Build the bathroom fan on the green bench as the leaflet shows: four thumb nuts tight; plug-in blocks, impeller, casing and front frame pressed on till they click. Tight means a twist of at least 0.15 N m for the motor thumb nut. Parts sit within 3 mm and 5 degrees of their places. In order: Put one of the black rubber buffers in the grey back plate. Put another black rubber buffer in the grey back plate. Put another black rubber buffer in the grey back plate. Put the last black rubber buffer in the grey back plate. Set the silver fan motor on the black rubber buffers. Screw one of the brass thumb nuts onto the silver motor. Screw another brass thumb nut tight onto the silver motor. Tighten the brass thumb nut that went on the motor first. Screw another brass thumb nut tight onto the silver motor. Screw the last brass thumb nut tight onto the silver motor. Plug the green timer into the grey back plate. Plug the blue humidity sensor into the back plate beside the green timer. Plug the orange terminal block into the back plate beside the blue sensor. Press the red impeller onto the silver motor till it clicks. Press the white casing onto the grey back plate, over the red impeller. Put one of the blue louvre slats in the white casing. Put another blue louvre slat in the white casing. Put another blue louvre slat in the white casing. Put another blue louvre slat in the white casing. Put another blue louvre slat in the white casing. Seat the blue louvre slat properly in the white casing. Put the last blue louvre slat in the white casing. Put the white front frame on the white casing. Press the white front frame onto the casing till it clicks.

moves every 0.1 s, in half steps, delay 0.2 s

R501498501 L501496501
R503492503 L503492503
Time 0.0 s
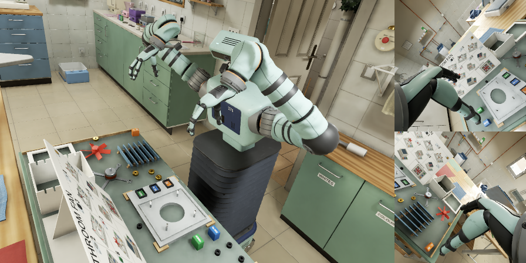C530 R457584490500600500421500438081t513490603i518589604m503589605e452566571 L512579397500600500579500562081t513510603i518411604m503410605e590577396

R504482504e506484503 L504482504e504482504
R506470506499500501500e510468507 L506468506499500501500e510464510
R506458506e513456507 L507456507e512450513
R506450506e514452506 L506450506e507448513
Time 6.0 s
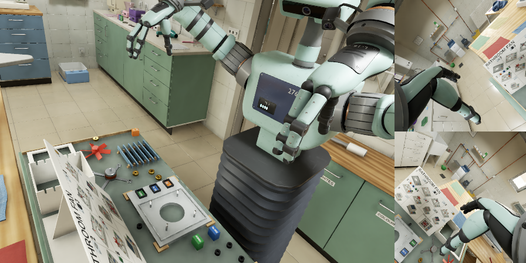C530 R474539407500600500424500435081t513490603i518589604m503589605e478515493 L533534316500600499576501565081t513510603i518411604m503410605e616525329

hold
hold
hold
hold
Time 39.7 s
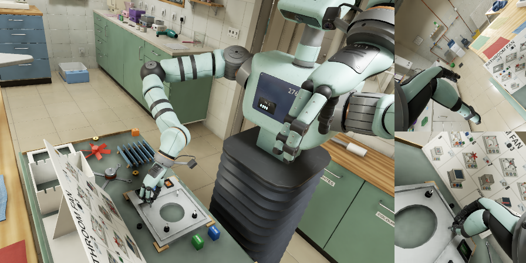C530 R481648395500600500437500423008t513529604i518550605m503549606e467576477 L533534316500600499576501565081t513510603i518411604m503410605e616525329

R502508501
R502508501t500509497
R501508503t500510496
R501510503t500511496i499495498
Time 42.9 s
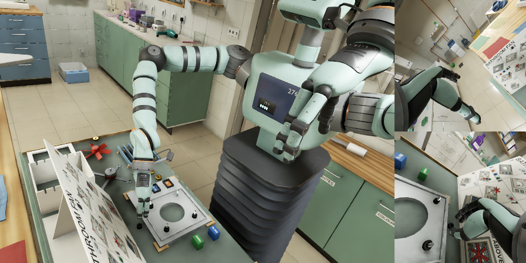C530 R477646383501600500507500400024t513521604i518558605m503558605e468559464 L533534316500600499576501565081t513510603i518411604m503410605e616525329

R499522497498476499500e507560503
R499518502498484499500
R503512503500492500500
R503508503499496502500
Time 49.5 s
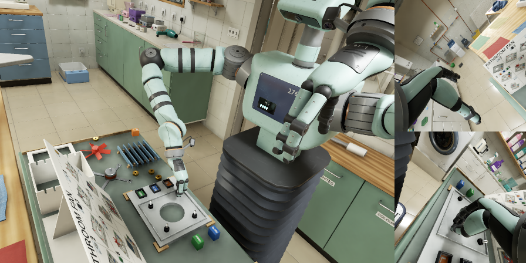C530 R502651410500600500535500406005t513529605i518544604m503549607e465567486 L533534316500600499576501565081t513510603i518411604m503410605e616525329

R502508501
hold
Rt497512496i500499500
Rt497513496i500498500
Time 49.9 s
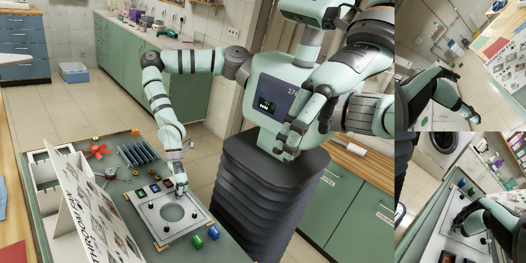C530 R502654410500600500535500406005t513529605i518544604m503549607e465569486 L533534316500600499576501565081t513510603i518411604m503410605e616525329

Ri500498499
Rt498510497m500491496
Rt499504499i500499500m500496499
R502496501t501500500i500501501m500501500
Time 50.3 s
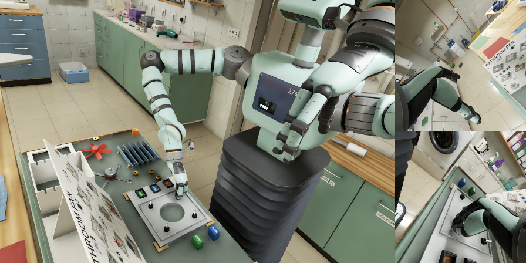C530 R502654411500600500535500406005t513529605i518544605m503549607e465569486 L533534316500600499576501565081t513510603i518411604m503410605e616525329

Rt500499500i500502500
R501496503t500498500i500503500m501502500
R499480502t500498500i500503500m501502500
R497462503t500495499i500507500m500506499
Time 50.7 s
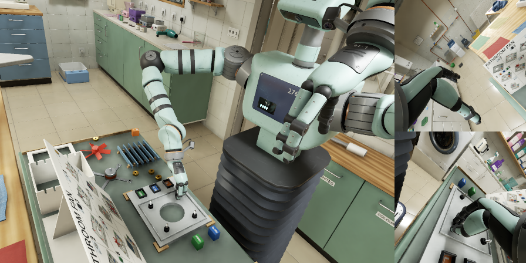C530 R502654410500600500535500406007t513528605i518545605m503550607e465569486 L533534316500600499576501565081t513510603i518411604m503410605e616525329

R478452510t500493499i500510500m500508498
R455450517t500495499m500506498
R440466522m500502499
R431488522e505426483
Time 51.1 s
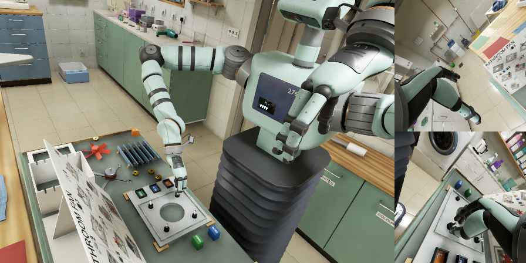C530 R499647411500600500535500406018t513523605i518552605m503556606e464562488 L533534316500600499576501565081t513510603i518411604m503410605e616525329

R421498520i500501500e502486521
R412500522e500546564
R409504532
R403500536
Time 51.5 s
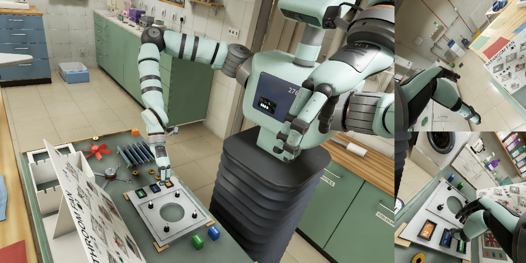C530 R484643415500600499534500406025t513521604i518557605m503558605e465550490 L533534316500600499576501565081t513510603i518411604m503410605e616525329

R402502533
R404502530
R409502528
R417502525
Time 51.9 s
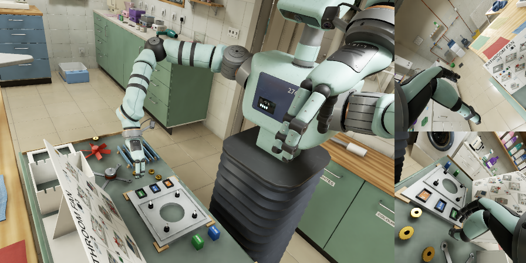C530 R463644422501600500535500406025t513520604i518558605m503558605e466561503 L533534316500600499576501565081t513510603i518411604m503410605e616525329

R432504520
R454508515
R474510508e501526492
R489508504e502522496
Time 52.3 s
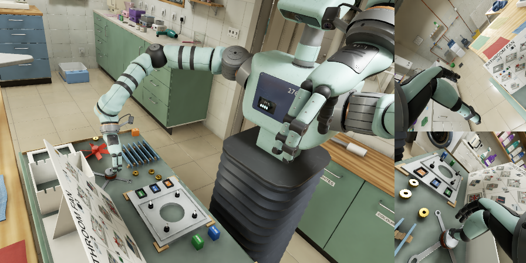C530 R444646428501600500535499406025t513520604i518558605m503558605e467568504 L533534316500600499576501565081t513510603i518411604m503410605e616525329

R499504502
hold
hold
hold
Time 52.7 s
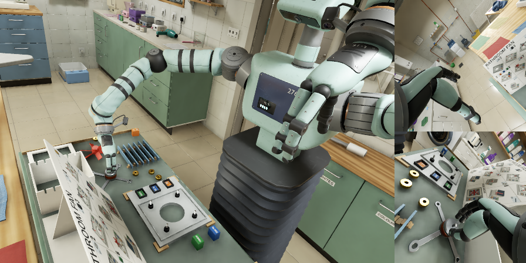C530 R440648429501600500535499406025t513520604i518558605m503558605e467571503 L533534316500600499576501565081t513510603i518411604m503410605e616525329

R502498501
R502500501t500495500i500506500m500505500
R504508500t500489500i500511500m500511500
R504516500t500485500i500515500m500515500
R503520499t500487500i499512500m500512500
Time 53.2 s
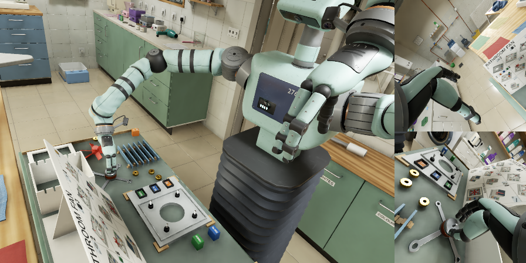C530 R440649429500600500535500406030t513518604i518561605m503561605e467572503 L533534316500600499576501565081t513510603i518411604m503410605e616525329

R503518499
R504514502t500497500i500503500
R502508501
R502504501
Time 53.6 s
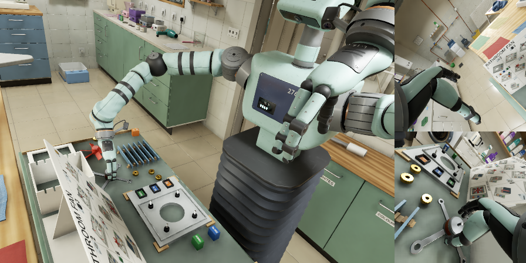C530 R441653428500600500535500406058t513504604i517575605m503575605e467575502 L533534316500600499576501565081t513510603i518411604m503410605e616525329

R502502501
hold
hold
hold
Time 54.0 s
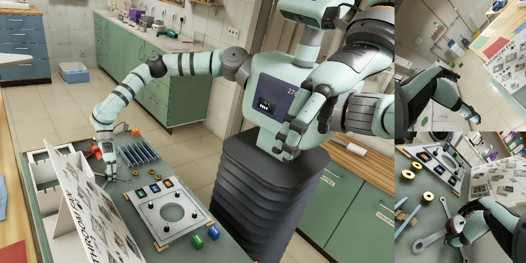C530 R441655428500600500535500406059t513504604i518575605m503575605e467576501 L533534316500600499576501565081t513510603i518411604m503410605e616525329

hold
hold
R504496500
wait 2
Rt500503500i500498500m500499500
Rt500507500i500494500m500495500
hold
Rt500506500i500494500m500495500
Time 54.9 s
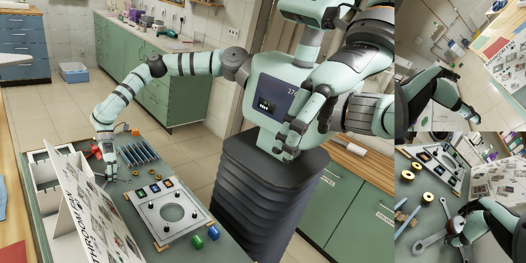C530 R441655428500600500535500406056t513505604i518574605m503574605e467576501 L533534316500600499576501565081t513510603i518411604m503410605e616525329

Rt500505500i500495500m500495500
Rt500504500i500495500m500495500
Rt500504500i500495500m500495500
Rt500499500i500495500m500495500
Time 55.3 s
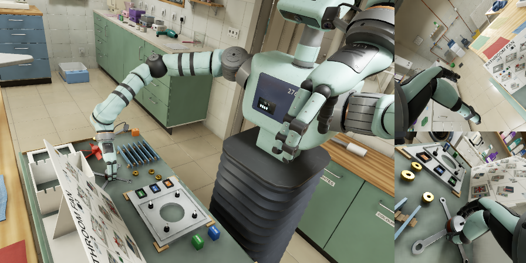C530 R441655428500600500535500406042t513512604i518567605m503568605e467576501 L533534316500600499576501565081t513510603i518411604m503410605e616525329

Ri500495500m500495500
Ri500496500m500495500
Rt500501500i500499500m500499500
Rt500513499i500494499m500497499
